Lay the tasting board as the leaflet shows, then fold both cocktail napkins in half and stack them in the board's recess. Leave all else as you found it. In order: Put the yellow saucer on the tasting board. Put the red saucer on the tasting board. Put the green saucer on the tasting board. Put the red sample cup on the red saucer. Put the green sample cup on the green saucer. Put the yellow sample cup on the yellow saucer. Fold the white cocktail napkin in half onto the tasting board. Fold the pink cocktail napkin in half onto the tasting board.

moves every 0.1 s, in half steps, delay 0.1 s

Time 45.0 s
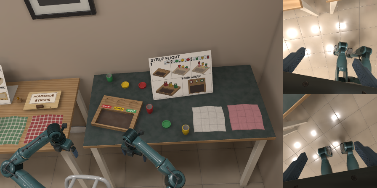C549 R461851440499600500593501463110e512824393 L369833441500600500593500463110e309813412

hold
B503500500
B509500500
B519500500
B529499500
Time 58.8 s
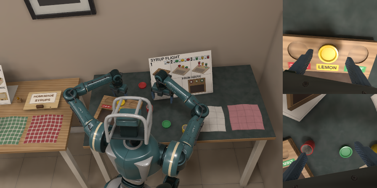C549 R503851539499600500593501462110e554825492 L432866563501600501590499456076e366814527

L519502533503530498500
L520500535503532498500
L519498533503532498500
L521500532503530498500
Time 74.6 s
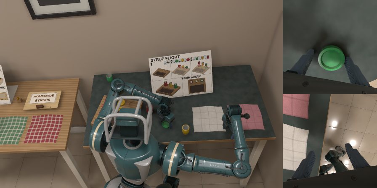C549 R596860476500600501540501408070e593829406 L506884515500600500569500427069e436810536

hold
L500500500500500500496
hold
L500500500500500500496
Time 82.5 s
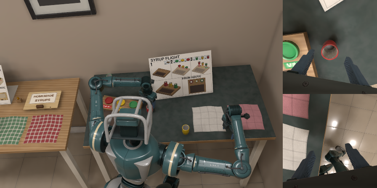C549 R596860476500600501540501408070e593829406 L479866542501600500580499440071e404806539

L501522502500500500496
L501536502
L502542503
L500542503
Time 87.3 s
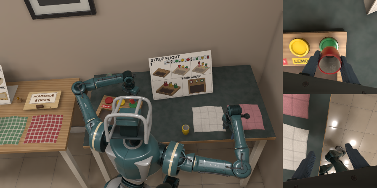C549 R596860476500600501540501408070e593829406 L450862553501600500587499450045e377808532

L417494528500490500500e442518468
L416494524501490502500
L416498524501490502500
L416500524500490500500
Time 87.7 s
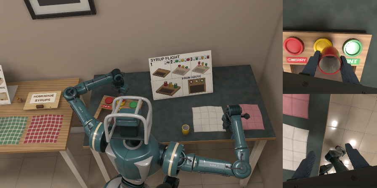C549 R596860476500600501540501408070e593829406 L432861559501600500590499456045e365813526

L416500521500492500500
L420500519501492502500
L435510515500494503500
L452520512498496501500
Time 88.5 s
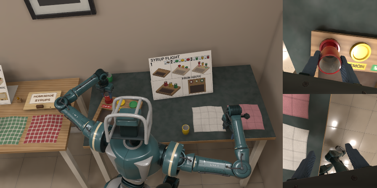C549 R595860476500600501540501408070e593829406 L408866565501600500593499463045e352822516

L500500500
hold
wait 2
L504502502
L506504505
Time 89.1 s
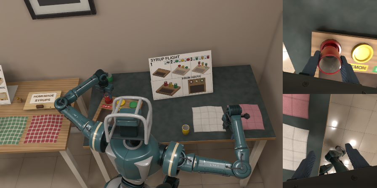C549 R596860476500600501540501408070e593829406 L407867565501600500593499463045e352822516

L506508505
L504508502
L501508502
L501508502e501496502
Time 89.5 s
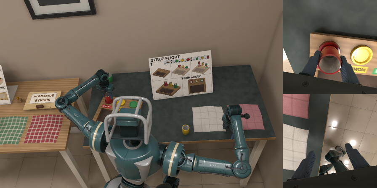C549 R596860476500600501540501408070e593829406 L409869566501600500593499463045e352822516

Le499494498
L502504499
hold
hold
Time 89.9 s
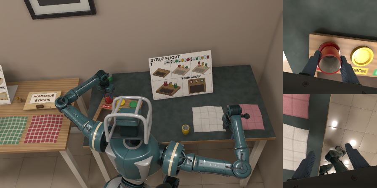C549 R596860476500600501540501408070e593829406 L409869566501600501593500463045e352821516

hold
L499504498
hold
L499502498
hold
hold
hold
L499502498
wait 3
L500504500500500500519
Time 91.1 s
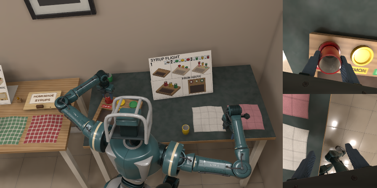C549 R596860476500600501540501408070e593829406 L409869566501600500593499463045e352821516

hold
hold
hold
L500498500
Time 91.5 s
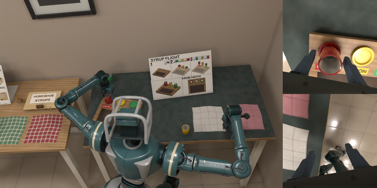C549 R596860476500600501540501408070e593829406 L408870566501600500593499463064e352821516

hold
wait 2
L497484500500500500504
L497466500
L498446501
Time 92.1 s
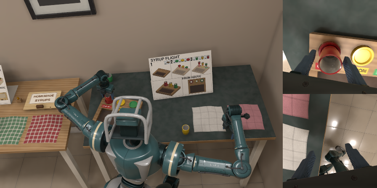C549 R596860476500600501540501408070e593829406 L408869566501600500593499463067e352821516

L499438506
L499446523503498500500
L501462542504494499500
L500484564508492497500
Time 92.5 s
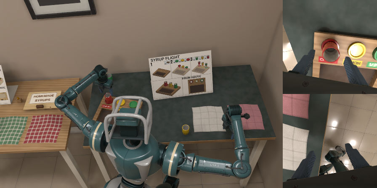C549 R596860476500600501540501408070e593829406 L408857568501600501593500464068e354818517

L499498580510492497500e528484522
L495504585512490496500e529484523
L495502585513490498500
L491504583513490498500
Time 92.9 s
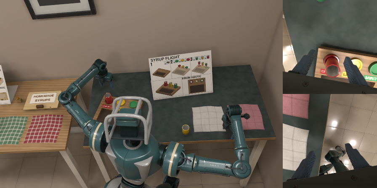C549 R596860476500600501540501408070e593829406 L408856583503600507595500469068e359815522

L487506581512490496500
L489508580512490496500
L493514579513492498500
L496524580512492499500
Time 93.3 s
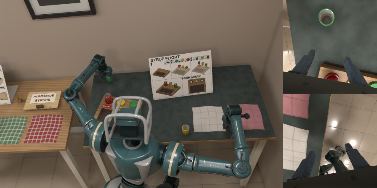C549 R595860476500600501540501408070e593829406 L406856599505599515597499476068e366814527

L496532577510492497500
L498532568509494499500
L500528557509496499500e538506522
L501522542507496500500
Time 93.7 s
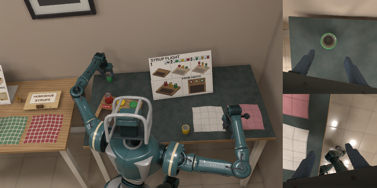C549 R596860476500600501540501408070e593829406 L405862615505597522598499481068e375817533

L498516528
L499508513503498500500
L501502504
hold
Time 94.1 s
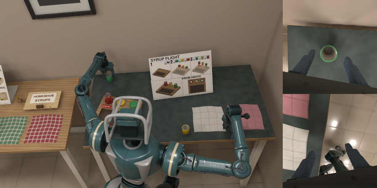C549 R596860476500600501540501408070e593829406 L405865621505597525599500483068e380818536

hold
L498510501
L500522503500500500503
L501536504
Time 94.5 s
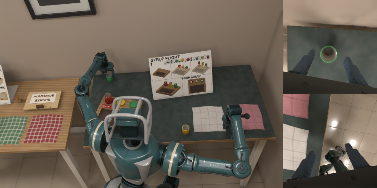C549 R596860476500600501540501408070e593829406 L405866621504597526599500484068e380818536

L501542504500500500497
L501542504
L499536506500500500496
L501526504
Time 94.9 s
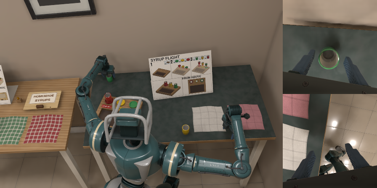C549 R596860476500600501540501408070e593829406 L405875622504597526599500484064e380821537

L501518502
L500510500
hold
hold
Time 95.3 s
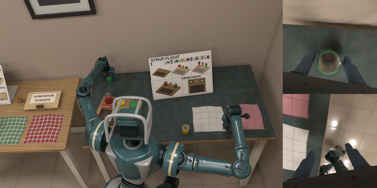C549 R596860476500600501540501408070e593829406 L405878623504597526599500484064e380823537

hold
L500500500500500500497
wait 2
L500500500500500500497
hold
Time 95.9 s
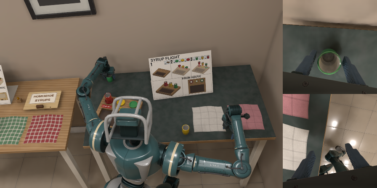C549 R596860476500600501540501408070e593829406 L405878623504597526599500484061e380823537

L500500500500500500497
hold
L500500500500500500497
hold
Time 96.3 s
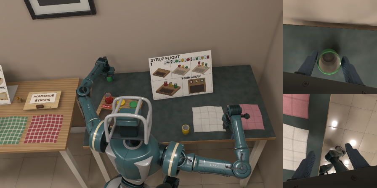C549 R596860476500600501540501408070e593829406 L405878623504597526599500484055e380823537

L500500500500500500497
hold
L500500500500500500497
hold
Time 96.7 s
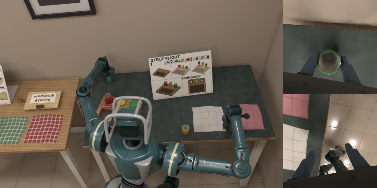C549 R596860476500600501540501408070e593829406 L405878623504597526599500484049e380823537

L500500500500500500497
hold
L500500500500500500497
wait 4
L500484497
L503466493
L505442486
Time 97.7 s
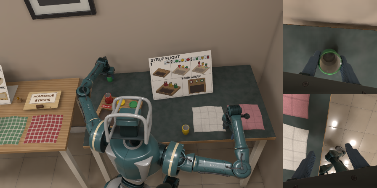C549 R596860477500600501540501408070e593829406 L405877622504597526599500484045e380823537

L508432480e486466488
L516440468500502500500e480468482
L528456457500504500500e473476480
L537476446500506500500e468488479
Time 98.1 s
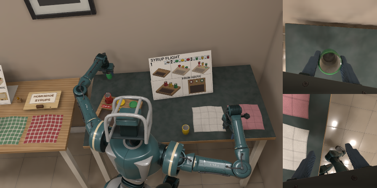C549 R596860476500600501540501408070e593829406 L407865618505596526599500483045e377817535

L543484439499506498500e468490479
L546496434499506498500e470494480
L549500435500506500500
L550504436498506501500
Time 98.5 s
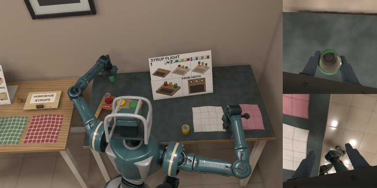C549 R596860476500600501540501408070e593829406 L415861606506596526598500479045e370815530

L553502440497508500500
L551504438499508498500
L550504436500506500500
L549502435500506500500
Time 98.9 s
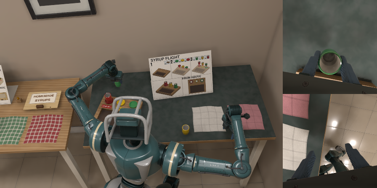C549 R596860476500600501540501408070e593829406 L426862593507596525597500474045e367815528

L549500435499506498500e500490497
L548498433499506498500e502486499
L549496432500508500500e506486501
L551496431498508501500
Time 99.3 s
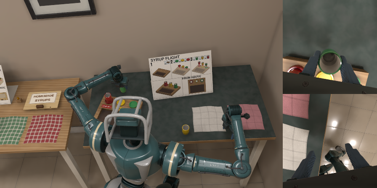C549 R596860477500600501540501408070e593829406 L436862579508596525595500470045e367813528

L552498432497506500500
L552496432499506498500
L546500434500506500500
L536510444500506500500
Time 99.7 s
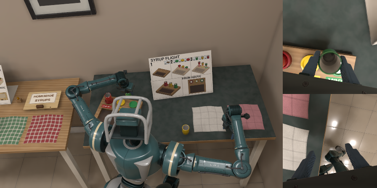C549 R596860476500600501540501408070e593829406 L446862565509596525594499466045e370811529

L521522458
L512528472e504500502
L506526481
L503514490
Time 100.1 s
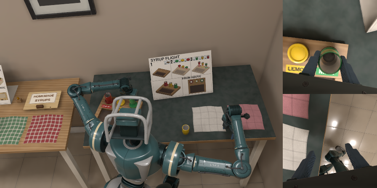C549 R595860476500600501540501408070e593829406 L452865556510596525593500463045e372810530

hold
hold
hold
L500502503
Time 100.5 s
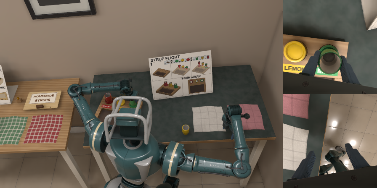C549 R596860476500600501540501408070e593829406 L452867554510596524593500463045e373810530

L498504504
L500506503
L501508502
L500508500
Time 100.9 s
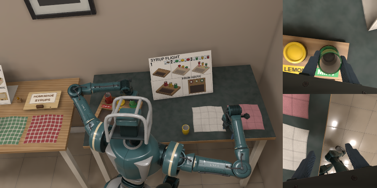C549 R596860476500600501540501408070e593829406 L452868555510596524593499463045e372811530

L500508500
L500506500
L503506500
hold
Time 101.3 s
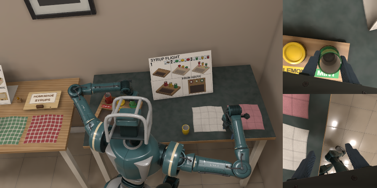C549 R595860476500600501540501408070e593829406 L452869555510596524593500463045e373811531

hold
L500506500
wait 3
L502506499500500500520
hold
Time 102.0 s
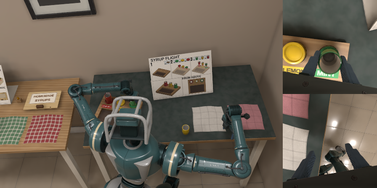C549 R596860476500600501540501408070e593829406 L452869555510596525593500463045e373811531

hold
L500500500
hold
hold
L499484498
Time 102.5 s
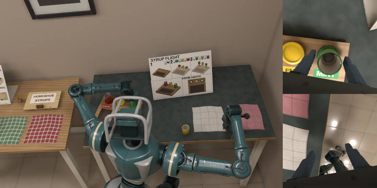C549 R596860476500600501540501408070e593829406 L452870555510596524593500463065e373812531

L496464495500500500503
L500444493
L505438489
L520450480498506501500e516470498
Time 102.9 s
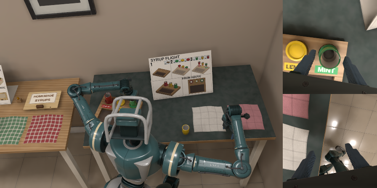C549 R596860476500600501540501408070e593829406 L452863554510596525593500464065e372810530

L538470470498512501500
L556488462498516501500
L567496456498516501500
L569502455498518501500
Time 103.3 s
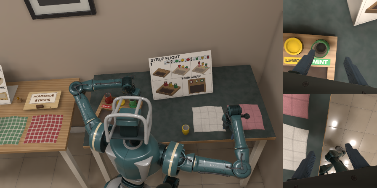C549 R596860476500600501540501408070e593829406 L459856548511597523590500457068e378804531

L569506455498518501500e563482516
L568508453497518500500e564482513
L565508453499516498500
L565508453499516498500
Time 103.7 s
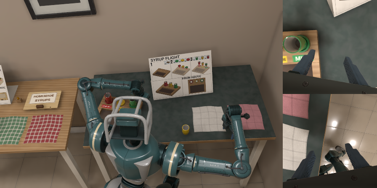C549 R596860476500600501540501408070e593829406 L473857539513597520584500446068e392801534

L563508454498518501500
L566504452498518501500
L567502449498518501500e573488499
L570502449498518501500e575488495
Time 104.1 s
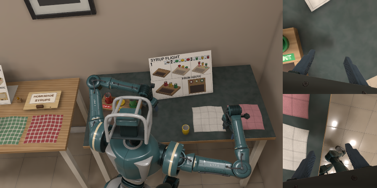C549 R596860476500600501540501408070e593829406 L487858529515597518577500436068e406799536

L570502454500518500500e574494493
L570504457499518498500e574500493
L571504458497516500500e572502490
L571502455497516500500
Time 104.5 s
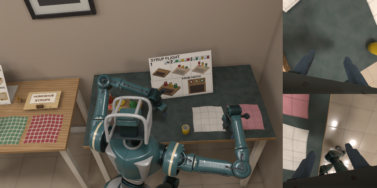C549 R596860476500600501540501408070e593829406 L501859519516597515568500427068e422797535

L570504454498518501500
L569506455500518500500
L568512458500516500500
L568516458499514498500
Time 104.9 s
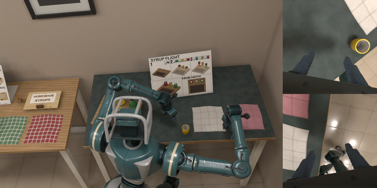C549 R596860476500600501540501408070e593829406 L515860510517598512559500419068e437799531

L567518459499512498500e565510470
L559516465502512499500
L549514472502510499500
L536512479
